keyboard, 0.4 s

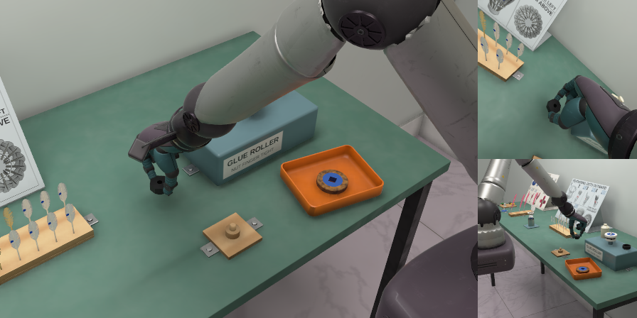R -102 731 763, 0 100 0, -65 0 76, 16, tips 15 24 124, 15 67 125, 7 45 63, -10 43 56, -22 42 51. Camera 791, 3 66 75, 100 -4 0

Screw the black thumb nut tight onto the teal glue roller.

> d6 r39 w5 q5 x15
